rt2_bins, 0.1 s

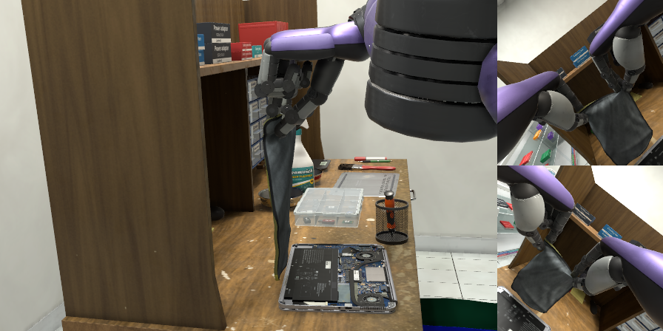R 823 -394 347, 33 10 -94, 90 27 35, 0, tips 26 69 218, 42 91 220, 11 91 219, -18 75 98, -39 74 89. L 821 -229 361, 46 -9 -88, -87 15 -47, 0, tips 26 -65 218, 29 -90 220, 11 -79 109, -18 -75 98, -39 -73 89. Camera 598 770 502, 27 -94 -22, -96 -26 -6

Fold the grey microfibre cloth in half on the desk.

0 128 128 128 128 128 128 255 128 128 128 128 128 128 128 128 128 128 128 128 128 128 128 128 128 128 128 129 129 255 128 128 128 128 128 128 128 128 128 128 128 128 128 128 128
